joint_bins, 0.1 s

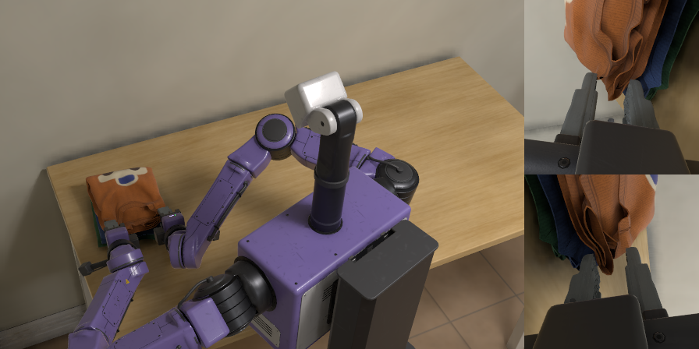R joints 98 -16 64 90 -86 -131 87, 485 90 72, 85 -32 -41, 38 -15 91, 28. L joints 44 79 113 131 -163 -38 -8, 534 216 73, 85 -33 -41, -38 14 -91, 28. Torso joints 669. Base. Camera -578 780 1466, 51 -49 -70, -67 -74 3

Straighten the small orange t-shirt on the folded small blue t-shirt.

129 126 128 130 134 124 133 75 101 131 154 132 127 128 126 77 128 128 128 128
